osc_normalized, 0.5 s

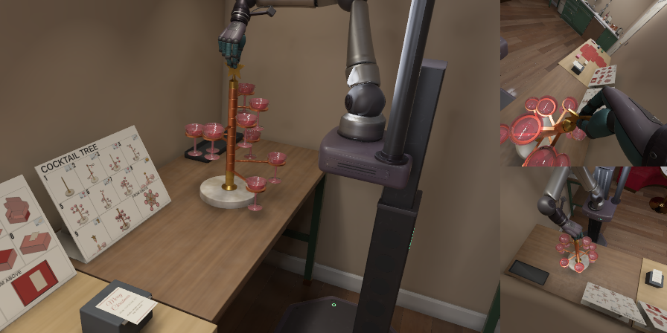R 501 10 493, -1 0 -100, -7 100 0, 0, tips 15 39 124, 18 52 125, 5 51 124, -10 40 61, -20 39 55. Base. Camera -152 1326 775, 37 -84 -41, -90 -42 6

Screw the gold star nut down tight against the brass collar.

[0.006, -0.006, 0.000, -0.001, 0.009, -0.566, 0.99, -0.012, -0.003, 0.003, -0.004, -0.001, 0.006, 0.000, 0.000, 0.000, 0.001, 0.005, -0.018, -0.006, 0.007, -0.026, 0.000, 0.000, 0.000]
